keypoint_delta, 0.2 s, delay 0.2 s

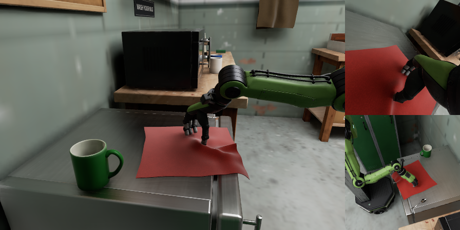R 68 334 650, -6 100 -2, -53 -2 85, 65, tips 15 6 125, 21 85 126, 4 88 126, -12 83 122. Camera 354, -1 37 93, 100 2 0

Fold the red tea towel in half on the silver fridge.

R499480513506502497498497520t500495500i500508500m500505500r500511500
